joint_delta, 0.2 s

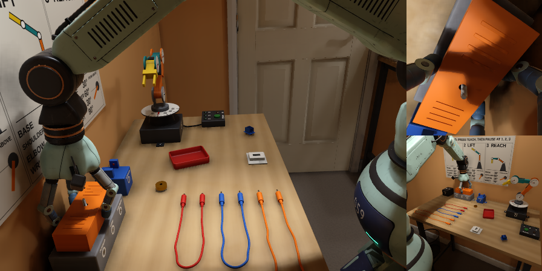R joints -5 44 71 -2 52 7, 619 55 77, 8 0 -100, 100 -2 8, 59, tips 0 -46 147, 26 21 146, -26 21 145. Torso joints 265. Base. Camera 371 509 433, 3 -90 -43, -100 0 -6

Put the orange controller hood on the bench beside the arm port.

R500501498500500500482t500521496i487488494m513487494 B500500500
